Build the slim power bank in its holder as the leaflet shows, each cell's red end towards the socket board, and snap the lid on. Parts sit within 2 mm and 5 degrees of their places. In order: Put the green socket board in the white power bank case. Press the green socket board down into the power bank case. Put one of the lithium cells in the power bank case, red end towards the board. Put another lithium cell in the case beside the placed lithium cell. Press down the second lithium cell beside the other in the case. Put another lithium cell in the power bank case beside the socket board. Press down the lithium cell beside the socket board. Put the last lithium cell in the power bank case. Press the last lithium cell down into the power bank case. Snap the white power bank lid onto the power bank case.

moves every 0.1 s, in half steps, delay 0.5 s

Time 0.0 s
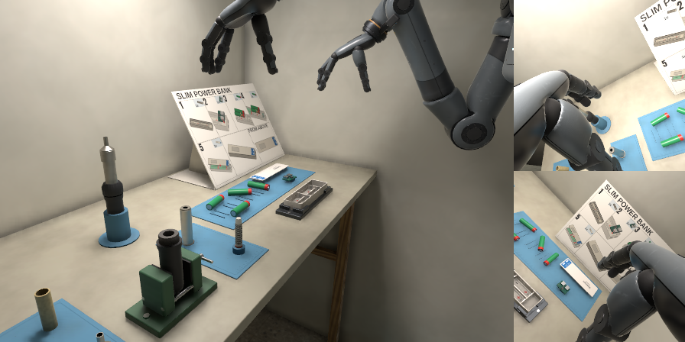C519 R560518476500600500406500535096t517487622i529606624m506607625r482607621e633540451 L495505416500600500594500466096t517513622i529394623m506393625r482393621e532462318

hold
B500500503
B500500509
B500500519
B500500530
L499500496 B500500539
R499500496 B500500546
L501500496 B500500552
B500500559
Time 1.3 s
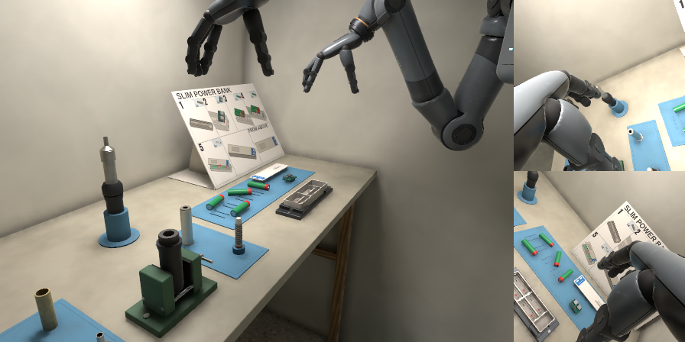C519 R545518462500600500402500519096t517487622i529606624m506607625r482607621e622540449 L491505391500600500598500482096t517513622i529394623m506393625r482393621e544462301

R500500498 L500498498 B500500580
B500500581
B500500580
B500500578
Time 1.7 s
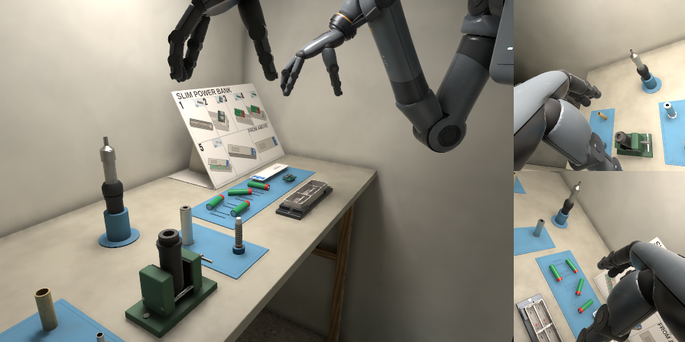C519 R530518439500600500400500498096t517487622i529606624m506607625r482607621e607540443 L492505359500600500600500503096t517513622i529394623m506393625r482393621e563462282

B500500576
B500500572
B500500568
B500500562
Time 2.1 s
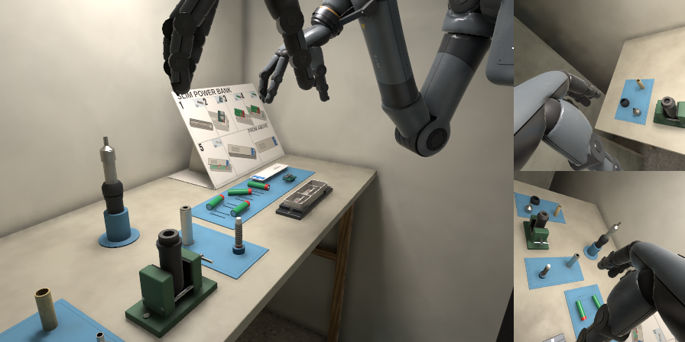C519 R519518410500600500404500473096t517487622i529606624m506607625r482607621e593540433 L502505323500600500596500527096t517513622i529394623m506393625r482393621e589462265

L500500502 B500500555
R500500502 B500500548
R499500504 L499500504 B500500540
B500500531
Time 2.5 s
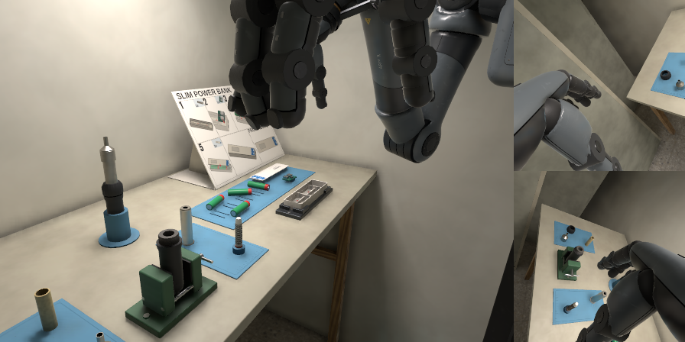C519 R516518382500600500412500453096t517487622i529606624m506607625r482607621e583540420 L518505293500600501588500548096t517513622i529394623m506393625r482393621e616462257

B500500522
R500500502 B500500513
R499500504 L497500504 B501500503
B503500490
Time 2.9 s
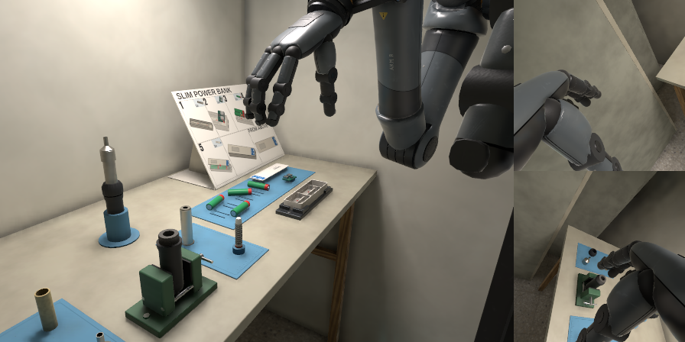C519 R517518363500600500420500440096t517487622i529606624m506607625r482607621e578540411 L533505275500600501579500561096t517513622i529394623m506393625r482393621e635462254

B508500476
L496500501 B513500461
B517499449
R494502501 L494502501 B521499439
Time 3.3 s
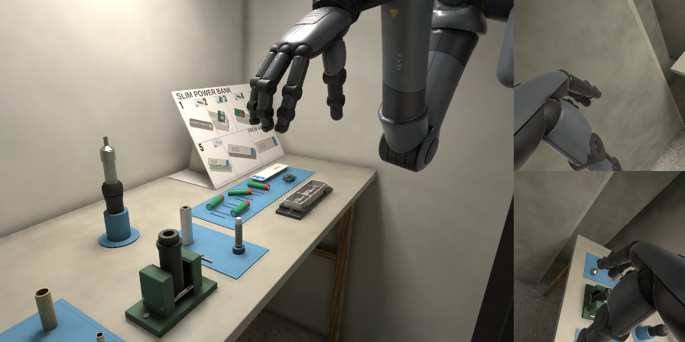C519 R518518357500600500423500436096t517487622i529606623m506607625r482607621e576540408 L538505271500600501577500564096t517513622i529394623m506393625r482393621e641462254

R497502504 L495500503 B524499432
B525498429
B525498426
B524498429
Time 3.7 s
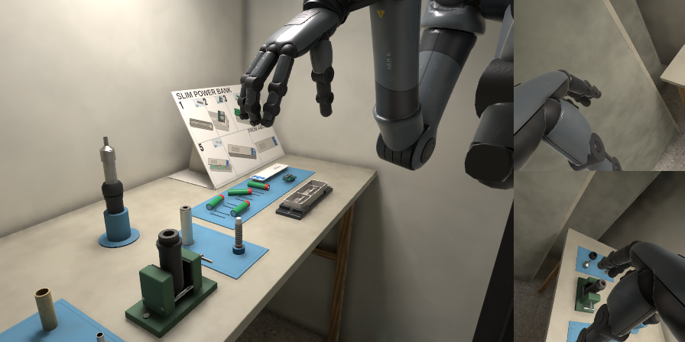C519 R512518368500600500417500445096t517487622i529606624m506607625r482607621e575540412 L523505279500600501583500556096t517513622i529394623m506393625r482393621e623462252

B523498435
B521499442
B517499452
B514499463
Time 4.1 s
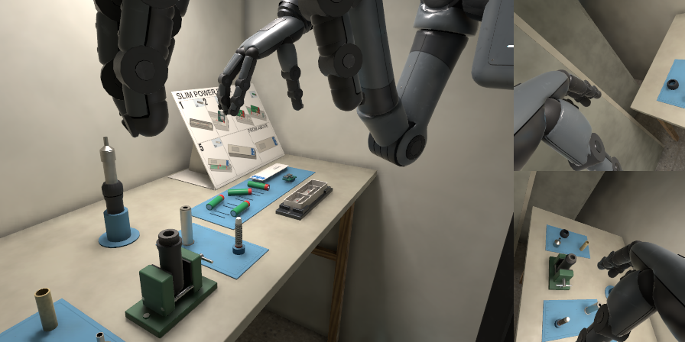C519 R503518390500600500407500464096t517487622i529606623m506607625r482607621e575540420 L494505302500600501593500537096t517513622i529394623m506393625r482393621e586462253

L505498497 B509499475
R502498498
R503498496 L505498495
hold
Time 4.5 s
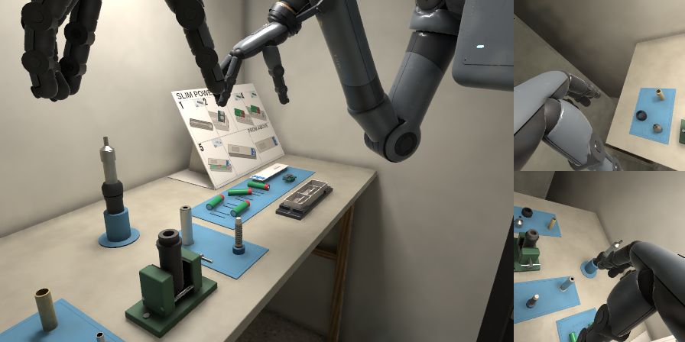C519 R499519410500600500402500481096t517487622i529606623m506607625r482607621e575540426 L474505325501600500598499519096t517513622i529394623m506393625r482393621e557462260

hold
R498500500
hold
hold
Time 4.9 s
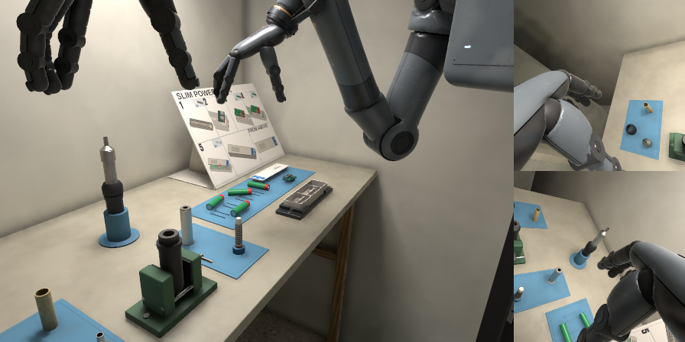C519 R499519415500600500401500486096t517487622i529606623m506607625r482607621e576540427 L470505331501600500599499515096t517513622i529394623m506393625r482393621e550462262

hold
hold
hold
Rm500488501r501494501
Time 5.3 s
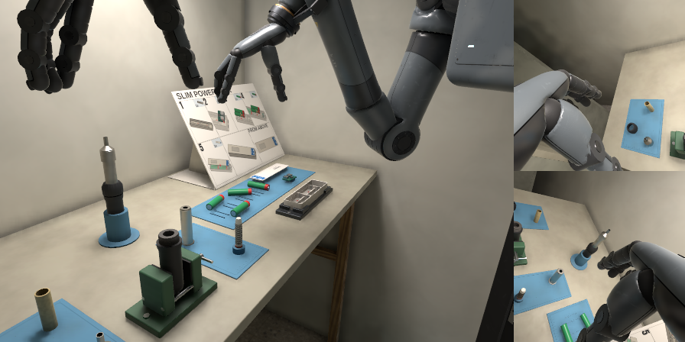C519 R499518414500600500401500486096t517487622i529606623m506607625r482607621e576540427 L471505330500600500599500515096t517513622i529394623m506393625r482393621e550462262

Rm500457489r503467498
Ri500499500m500441465r505439475
Rm500455456r504444454
Rm500478465r502468451
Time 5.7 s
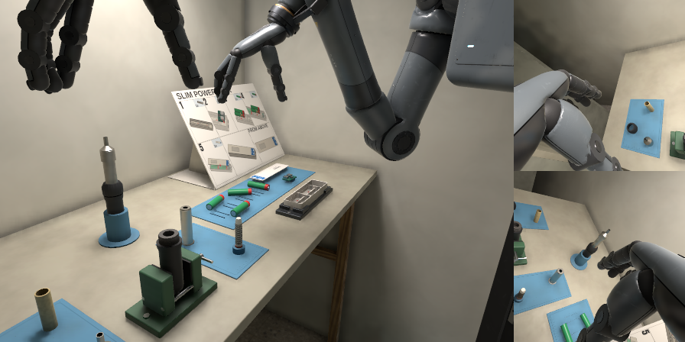C519 R499518414500600500401500486096t517487622i529606623m506607625r482607621e575540427 L471505330500600500599500515096t517513622i529394623m506393625r482393621e550462262

Rr500491472
Rm500498493
Rm500500495r500500495
R501504504t500505501i499490501
